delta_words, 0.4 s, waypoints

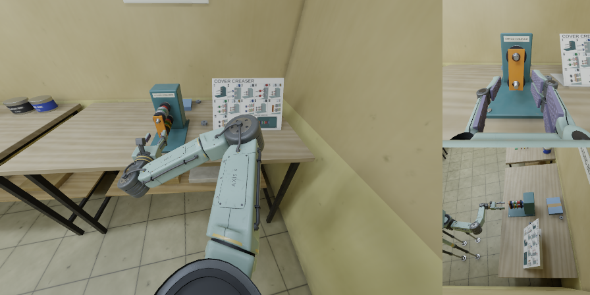R -282 377 522, -7 -1 100, 100 0 7, 58. Base. Head -12 40. Camera 509, 0 64 76, 100 0 0

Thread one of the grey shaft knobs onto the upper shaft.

R right 21 down 2 near 6 tipnear 7 tipright 1 B500500500
